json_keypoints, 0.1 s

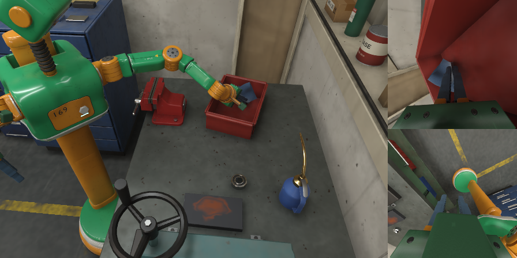R 261 -208 186, -2 14 -99, -98 -17 0, 30. L 328 619 39, -5 76 -64, 2 -64 -76, 5. Camera 876 -102 771, -54 44 -72, 64 77 0
{"right": {"points": [263.9, -224.1, 305.1, 285.6, -203.4, 186.3, 236.7, -212.0, 186.2]}, "left": {"points": [333.4, 527.6, 116.0, 327.9, 611.1, 29.1, 327.4, 627.3, 48.4]}}

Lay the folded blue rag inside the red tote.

{"right": {"points": [263.9, -224.4, 305.1, 285.5, -203.5, 186.3, 236.7, -212.1, 186.2]}, "left": {"points": [348.0, 513.8, 122.5, 342.7, 589.5, 29.0, 342.3, 603.9, 42.9]}}
